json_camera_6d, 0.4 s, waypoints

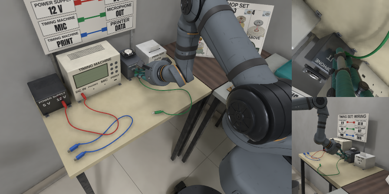R -35 -115 879, -52 -12 84, 29 91 31, 14. Camera 633, 7 -66 -75
{"arm": {"position": [-0.035, -0.115, 0.879], "rotation": [0.803, -0.403, 0.439, 0.287, 0.907, 0.308], "gripper": 0.014}}

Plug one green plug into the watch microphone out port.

{"arm": {"position": [-0.042, -0.122, 0.885], "rotation": [0.803, -0.407, 0.435, 0.285, 0.904, 0.319], "gripper": 0.000}}
